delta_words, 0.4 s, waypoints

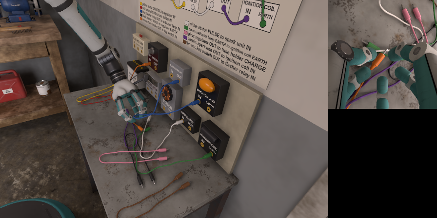R -77 497 618, 47 73 -50, -83 18 -53, 37, tips 0 -27 146, 25 -8 145, 16 22 146, -15 21 146, -25 -8 146. Base. Camera 553, 3 59 80, 100 -5 0

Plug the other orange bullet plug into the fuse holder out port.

R right 2 down 10 tipnear 1 cw 1 tipleft 3 close 12t500507501i495501501m496495501r503495501l504501501
